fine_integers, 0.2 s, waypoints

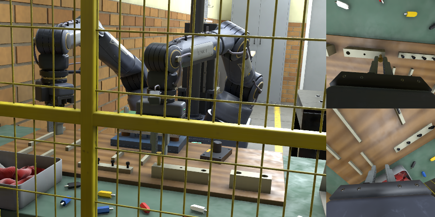R 646 -230 105, 0 0 -100, 49 87 0, 26. L 644 50 79, 0 0 -100, 0 -100 0, 13. Base. Camera 1566 296 376, -95 -25 -20, -26 96 4
64582,-23013,10461,-8000,-30344,-62,2605,64440,4958,7926,-31390,-70,27,1345,0,0,0

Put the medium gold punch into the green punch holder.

64587,-23015,10447,-8001,-30345,-58,2605,64412,4879,9134,-31406,-61,6,31,13,2,3
